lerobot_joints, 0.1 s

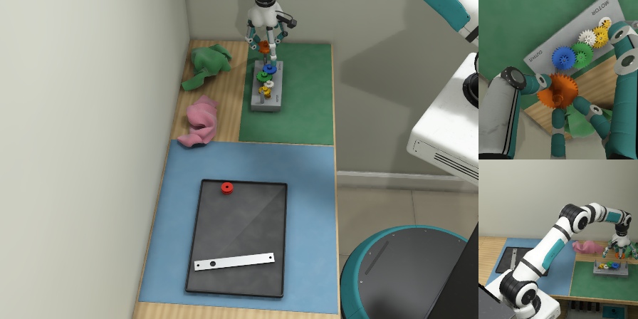R joints 3 59 66 0 55 -36, 735 -36 146, -1 0 -100, 84 54 0, 41, tips 0 -28 146, 89 -29 145, 17 23 147, -17 23 146, -89 -29 145. Torso joints 808. Camera -72 1106 1307, 40 -49 -78, -80 -60 -3
{"j1.pos": 3.2, "j2.pos": 59.1, "j3.pos": 66.3, "j4.pos": 0.3, "j5.pos": 54.8, "j6.pos": -36.0, "grip.pos": 26, "thumb_x.pos": 0.0, "thumb_y.pos": -27.8, "thumb_z.pos": 146.4, "index_x.pos": 89.2, "index_y.pos": -29.2, "index_z.pos": 144.6, "middle_x.pos": 16.8, "middle_y.pos": 23.0, "middle_z.pos": 146.6, "ring_x.pos": -17.2, "ring_y.pos": 23.4, "ring_z.pos": 146.3, "little_x.pos": -88.6, "little_y.pos": -28.6, "little_z.pos": 144.7, "t1.pos": 808.1}

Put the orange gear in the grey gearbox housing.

{"j1.pos": 3.5, "j2.pos": 60.3, "j3.pos": 65.6, "j4.pos": 0.1, "j5.pos": 54.1, "j6.pos": -36.3, "grip.pos": 16, "thumb_x.pos": 0.0, "thumb_y.pos": -18.1, "thumb_z.pos": 142.1, "index_x.pos": 88.9, "index_y.pos": -29.2, "index_z.pos": 144.7, "middle_x.pos": 11.2, "middle_y.pos": 15.4, "middle_z.pos": 142.3, "ring_x.pos": -11.7, "ring_y.pos": 16.0, "ring_z.pos": 142.8, "little_x.pos": -88.7, "little_y.pos": -28.6, "little_z.pos": 144.7, "t1.pos": 808.2}
